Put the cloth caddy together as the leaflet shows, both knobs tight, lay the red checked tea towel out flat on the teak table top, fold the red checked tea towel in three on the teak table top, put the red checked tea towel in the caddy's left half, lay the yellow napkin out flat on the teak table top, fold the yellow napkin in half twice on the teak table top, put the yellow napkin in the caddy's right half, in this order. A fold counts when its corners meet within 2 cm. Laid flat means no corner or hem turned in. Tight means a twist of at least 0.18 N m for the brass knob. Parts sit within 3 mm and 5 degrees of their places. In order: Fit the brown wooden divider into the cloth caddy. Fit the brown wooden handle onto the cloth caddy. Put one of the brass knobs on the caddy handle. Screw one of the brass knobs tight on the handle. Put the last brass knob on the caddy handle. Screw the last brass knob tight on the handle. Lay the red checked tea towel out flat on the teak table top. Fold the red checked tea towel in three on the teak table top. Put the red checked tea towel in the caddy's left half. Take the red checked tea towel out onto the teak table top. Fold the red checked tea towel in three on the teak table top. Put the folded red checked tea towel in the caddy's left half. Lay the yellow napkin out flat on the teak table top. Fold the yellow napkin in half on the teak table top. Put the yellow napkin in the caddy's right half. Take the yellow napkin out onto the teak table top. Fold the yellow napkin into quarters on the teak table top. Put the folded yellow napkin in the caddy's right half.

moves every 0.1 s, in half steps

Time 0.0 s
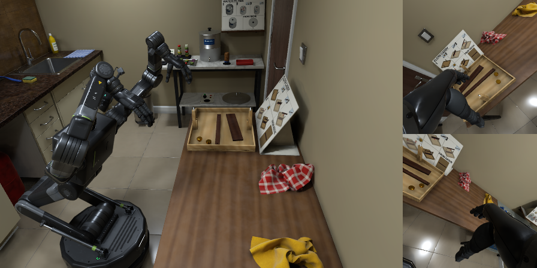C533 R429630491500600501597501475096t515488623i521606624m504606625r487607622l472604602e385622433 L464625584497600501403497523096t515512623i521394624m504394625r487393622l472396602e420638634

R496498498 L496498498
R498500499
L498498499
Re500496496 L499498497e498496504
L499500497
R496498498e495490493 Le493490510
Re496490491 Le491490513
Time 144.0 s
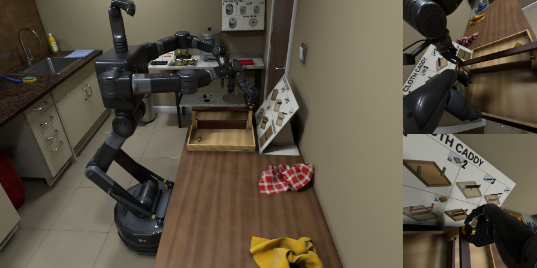C533 R558665582500600501583501445010t505530625i524564625m507545569r490541562l478540556e476612543 L529657625499600503454497589069t515495625i524411625m506411625r490459566l478461560e463603701

Rt512507498i493493498
Rt511509498i494492498
Rt509510498
Rt504499500i497502500
Rt502497500i498505500
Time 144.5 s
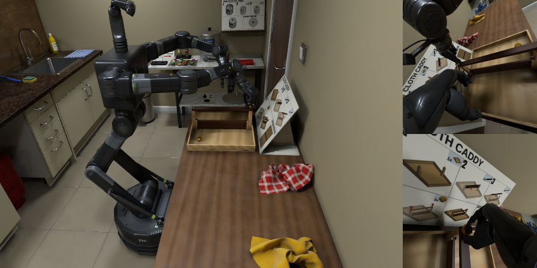C533 R558665582500600501583501445015t513526625i516567626m507545569r490541562l478540556e476612543 L529657625499600503454497589069t515495625i524411625m506411625r490459566l478461560e463603701

Rt501496500i499505500
Rt497497500i504503500
Rt490501500i511499500
Rt484505500i515495500
Rt485508499i513492500
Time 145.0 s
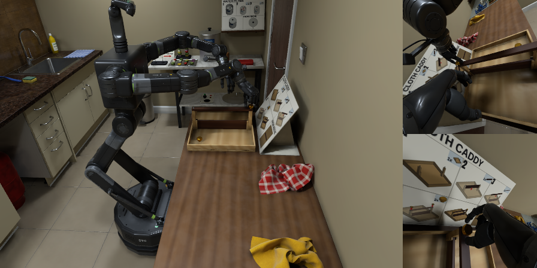C533 R558665582500600501583501445016t501525626i528568626m507545569r490541562l478540556e476612543 L529657626499600503454497589069t515495625i524411625m506411625r490459566l478461560e463603701

Rt493509499i506492499
Rt502510499i499491498
Rt508511500i495490498
Rt510507500i495492498
hold
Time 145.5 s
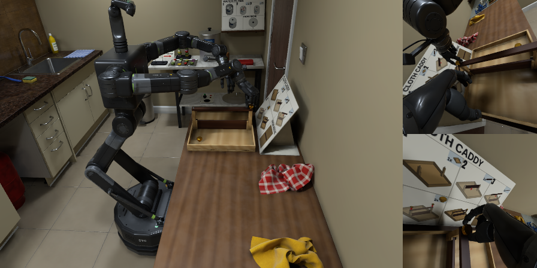C533 R558664582500600501583501445004t500534625i530560625m507545569r490541562l478540556e476612543 L529657625499600503454497589069t515495625i524411625m506411625r490459566l478461560e463603701

Rt509505500i495494498
Rt510505499i494494498
Rt511505499i493495498
Rt512506498i493495497
R496498498t512507498i492494497
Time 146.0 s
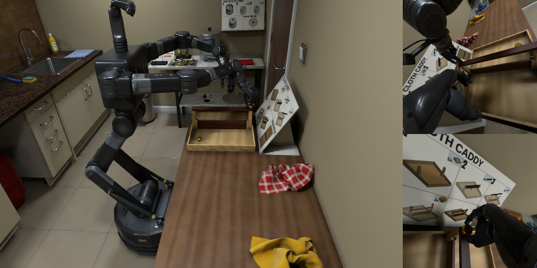C533 R558665582500600501583501445010t505530625i523564625m507545569r490541562l478540556e476612543 L529657625499600503454497589069t515495625i524411625m506411625r490459566l478461560e463603701

Rt512508498i493493498
Rt511509498i494492498
Rt507499500i496501500
Rt506497500i498503500
Rt505495500i499505500
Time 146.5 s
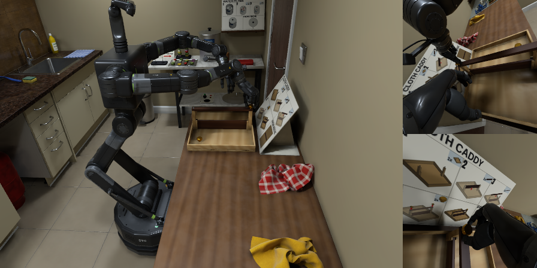C533 R558665582500600501583501445017t513525625i515568626m507545569r490541562l478540556e476612543 L529657625499600503454497589069t515495625i524411625m506411625r490459566l478461560e463603701

Rt500497500i502504500
Rt492499500i507501500
Rt486504500i514496500
Rt484508500i515493500
Rt490509499i510492499
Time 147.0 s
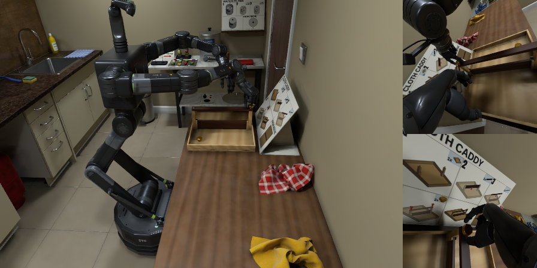C533 R558665582500600501583501445013t499527625i531566626m507545569r490541562l478540556e476612543 L529657626499600503454497589069t515495625i524411625m506411625r490459566l478461560e463603701

Rt499510500i502491499
Rt506510500i496490498
Rt508510500i493490498
Rt509506500i495493498
Ri495494498
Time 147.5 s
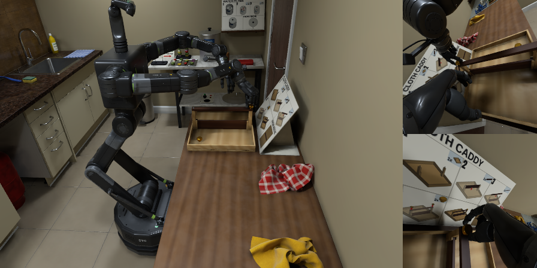C533 R558665582500600501583501445004t500534625i529560625m507545569r490541562l478540556e476612543 L529657626499600503454497589069t515495625i524411625m506411625r490459566l478461560e463603701

Rt510504500i495494498
Rt511504499i494495498
Rt513504499i493495498
Rt514505498i492495497
Rt514506498i492494497
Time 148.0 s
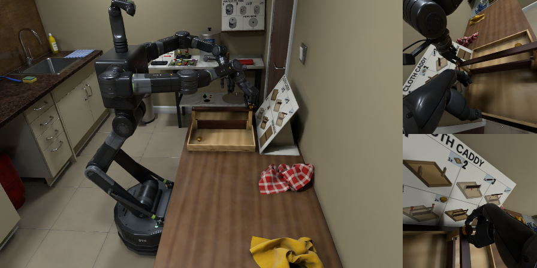C533 R558665582500600501584501445009t503530624i522564625m507545569r490541562l478540556e476612543 L529657626499600503454497589069t515495625i524411625m506411625r490459566l478461560e463603701

Rt514507499i493493498
Rt514508499
Rt508497501i497503500
Rt507494501i498506500
Ri500507500
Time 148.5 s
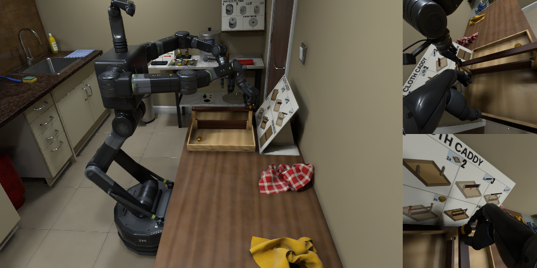C533 R557665582500600501583501445018t513524625i515569625m507545569r490541562l478540556e476612543 L529657625499600503454497589069t515495625i524411625m506411625r490459566l478461560e463603701

Rt498498500i505504500
Rt489502500i512499500
Rt484506500i515494500
Rt486508499i513492500
Rt495509499i505491499
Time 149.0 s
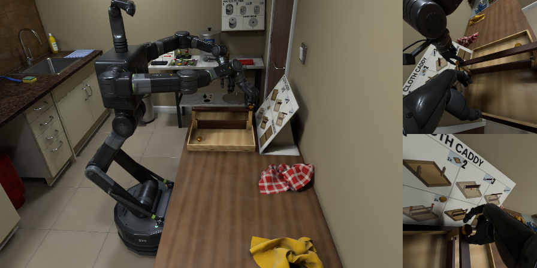C533 R558665582500600501583501445011t497529625i532565626m507545569r490541562l478540556e476612543 L529657625499600503454497589069t515495625i524411625m506411625r490459566l478461560e463603701

Rt504510500i498490499
Rt508511500i494489498
Rt509507500i494492498
Rt509506500i495494498
Ri494494498
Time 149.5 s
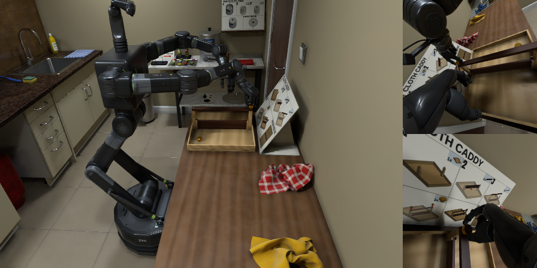C533 R558665582500600501583501445005t500533625i529561626m507545569r490541562l478540556e476612543 L529657625499600503454497589069t515495625i524411625m506411625r490459566l478461560e463603701

Rt510505499i494494497
Rt511505498i493495497
Rt513505498i493495497
Rt514506499i493494498
Rt514507499i493493498
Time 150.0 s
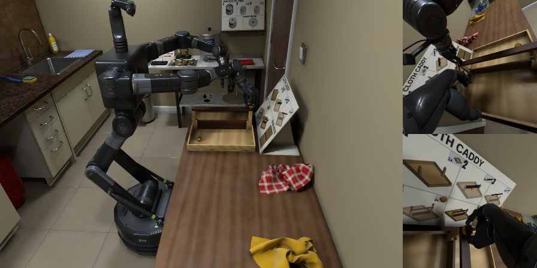C533 R558665582500600501583501445010t504530624i520565625m507545569r490541562l478540556e476612543 L529657626499600503454497589069t515495625i524411625m506411625r490459566l478461560e463603701

Rt514507499
Rt510507498
R498498504t508502499i499498499
Rt507496500i499505500
Rt507494501i499507500
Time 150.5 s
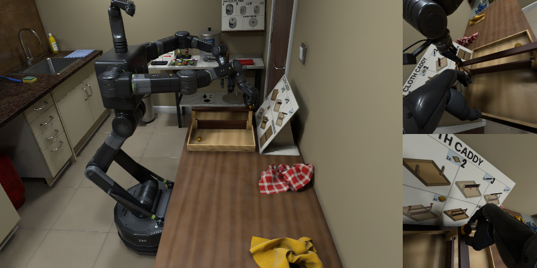C533 R558665582500600501583501445016t511525624i515567625m507545569r490541562l478540556e476612543 L529657625499600503454497589069t515495625i524411625m506411625r490459566l478461560e463603701

hold
hold
hold
hold
hold
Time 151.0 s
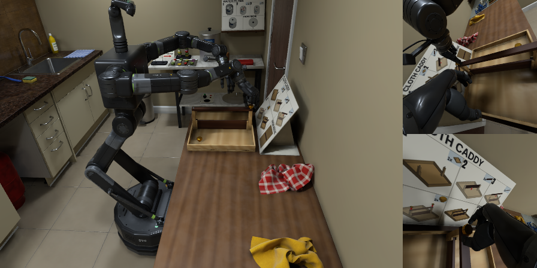C533 R558665582500600501583501445021t515523625i515571625m507545569r490541562l478540556e476612543 L529657625499600503454497589069t515495625i524411625m506411625r490459566l478461560e463603701

Rm500500502r500500502l500500502
Rr500499503l501499503
Rr500499503
Rt500497499i500502500m499500502
Rl500500501
R496498498
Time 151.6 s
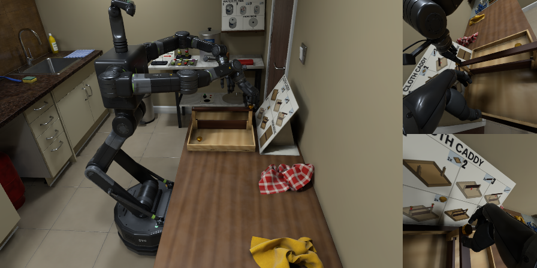C533 R558665582500600501583501445023t514521624i515573625m506545572r490540565l479539559e476612543 L529657626499600503454497589069t515495625i524411625m506411625r490459566l478461560e463603701

Rm500499501
hold
Rm500499501
R496500498m500500501
Rm500500501
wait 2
R497498496
R497500496
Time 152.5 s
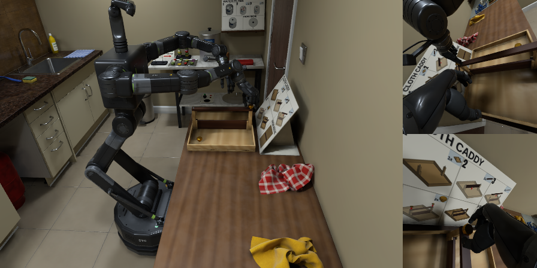C533 R558665582500600501583501445024t514520624i515574625m506544574r490540566l479539560e476612543 L529657626499600503454497589069t515495625i524411625m506411625r490459566l478461560e463603701

hold
hold
R498498499
hold
R496500500
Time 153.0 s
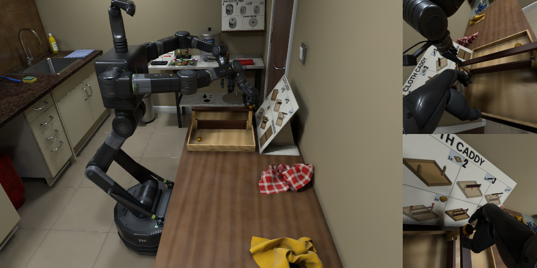C533 R558666582500600501583501445024t514520624i515574625m506544574r490540566l479539560e476612544 L529657626499600503454497589069t515495625i524411625m506411625r490459566l478461560e463603701

hold
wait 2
R497496496
hold
R496494498
R496492498
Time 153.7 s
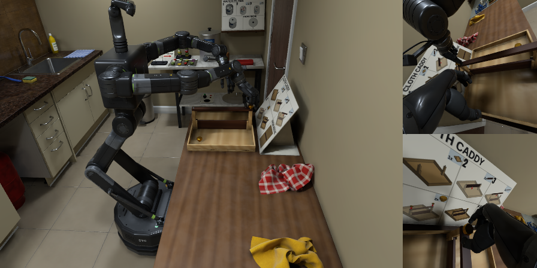C533 R558665582500600501583501445024t514520624i515574625m506544574r490540566l479539560e476612543 L529657625499600503454497589069t515495625i524411625m506411625r490459566l478461560e463603701

hold
R497494496
hold
hold
R496496498
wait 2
Rt500504500i500495500
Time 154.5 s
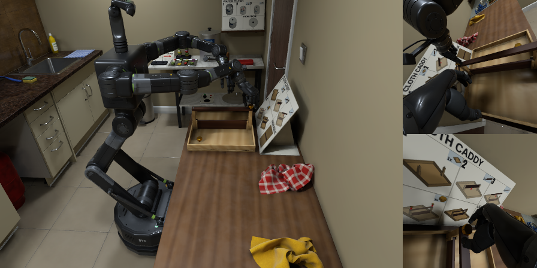C533 R557665582500600501583501445024t514520624i515574625m506544574r490540566l479539560e476612543 L529657626499600503454497589069t515495625i524411625m506411625r490459566l478461560e463603701

hold
hold
Rt500503500i500495500
Rt500503500
Ri500495500
Rt500503501i500499500
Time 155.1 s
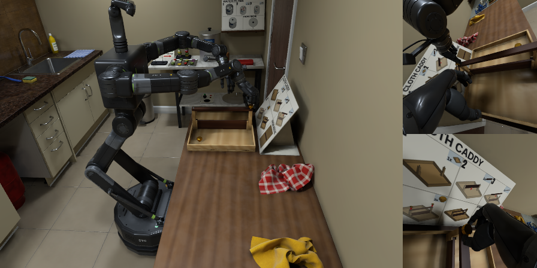C533 R558665582500600501583501445015t515525624i515567626m506544574r490540566l479539560e476612543 L529657625499600503454497589069t515495625i524411625m506411625r490459566l478461560e463603701

Rt500501500i500497499
Rt501505499i501493498m500500499r500500499l500500499
Rt502510497i502488497m500500497r500500497l500500497
Rt501511497i502487497l501500497
Rt501512497i502487496m500500497r500500497
Rm500500497r500500497l501501497
Rm500500497
Ri501487497m500500497r500500497
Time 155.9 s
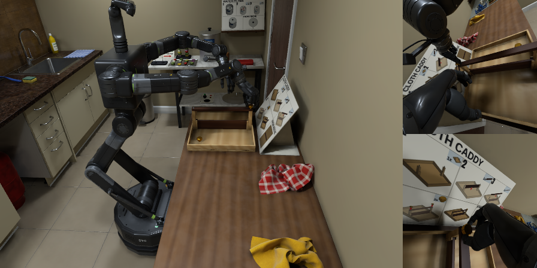C533 R558665582500600501583501445013t515527624i516566625m506544569r491540561l480540555e476612543 L529657625499600503454497589069t515495625i524411625m506411625r490459566l478461560e463603701

Rm500500497r499500497l500500498
hold
Rm500500497r500501498l500500498
hold
hold
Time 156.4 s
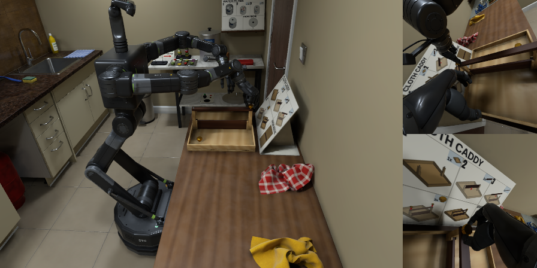C533 R558665582500600501583501445013t514527624i515566625m506544564r491541557l479540552e476612543 L529657626499600503454497589069t515495625i524411625m506411625r490459566l478461560e463603701

Rm500501498r499501499l500501499
hold
hold
Rr500501499l500501499
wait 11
Rt501506499i501493499
Rt499500500i500499500
Rt500499500i500501500
Rt500498500i500501500
Rt500498500i500502500
Rt500497500i500502500
Rt500498500i500503500
Ri500503500m500499502r500499502l500499501
Rm500499506r500499504l500499503
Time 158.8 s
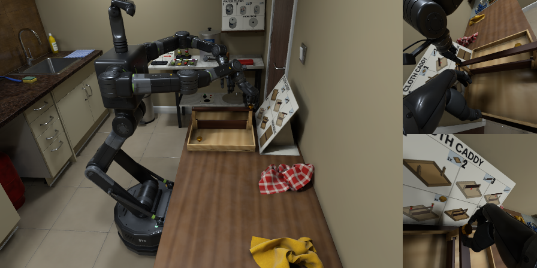C533 R557665582500600501583501445020t514523624i515571626m506545563r490542556l478541551e476612543 L529657626499600503454497589069t515495625i524411625m506411625r490459566l478461560e463603701

Rt501499500l501498506
Rm500500506r500499506
Rm500500506r500499505l500499502
Rr500499505l500500502
Rm500500502r500500502
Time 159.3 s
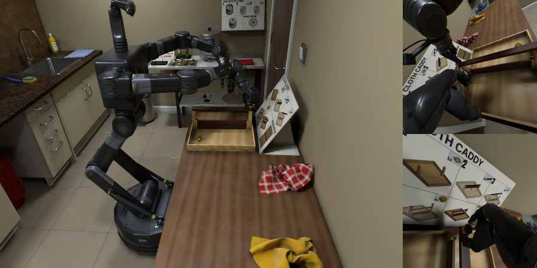C533 R557665582500600501583501445021t515522624i515572626m506543573r490540564l478539556e476612543 L529657626499600503454497589069t515495625i524411625m506411625r490459566l478461560e463603701

Rm500500501r500500502
Rm500500501l500500502
hold
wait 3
R497498496500488500500
R497498496500464500500l501500500
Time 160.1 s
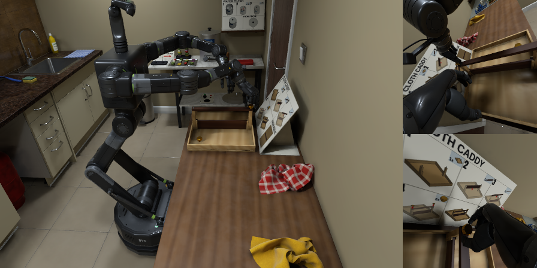C533 R558665582500600501586501449021t515522624i515572626m507543574r490540566l478539559e476612542 L529657626499600503454497589069t515495625i524411625m506411625r490459566l478461560e463603701

R497498496500446500500
R497498496500440500500
R496498498502436501500
R498498499503434499500
R498496499503432499500
